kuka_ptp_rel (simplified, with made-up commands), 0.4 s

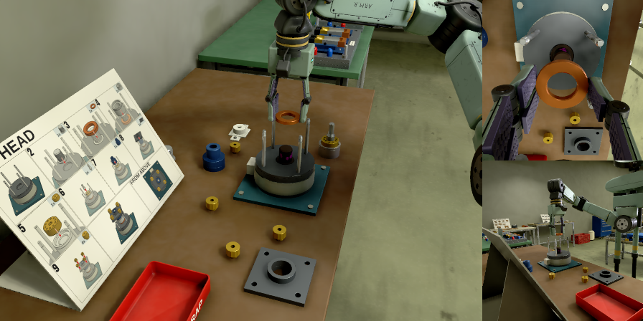R joints 77 112 -72 105 -64 101 -57, 642 -146 194, 0 0 -100, -100 -2 0, 52. Torso joints 616. Base. Camera 451 713 643, 28 -79 -55, -95 -32 -1

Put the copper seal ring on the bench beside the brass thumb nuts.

PTP_REL {A1 -0.96, A2 0.79, A3 0.50, A4 -0.82, A5 0.75, A6 0.53, A7 0.57}
GRIP(42.4)
